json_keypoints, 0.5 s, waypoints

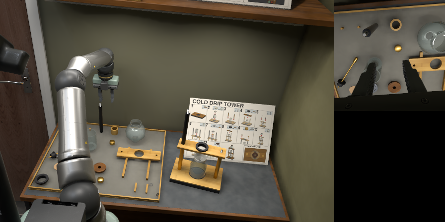R 710 56 1034, 0 -1 -100, 0 -100 1, 41. Base. Camera -553 -210 1910, 81 -2 -59, 4 -100 8
{"arm": {"points": [709.5, 56.6, 1154.0, 709.7, 86.4, 1033.7, 709.7, 24.9, 1034.2]}, "base": [0.0, 0.0, 0.000]}

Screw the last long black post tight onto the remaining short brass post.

{"arm": {"points": [756.1, 98.3, 1119.0, 756.7, 128.4, 998.9, 756.8, 66.9, 999.2]}, "base": [0.0, 0.1, 0.000]}
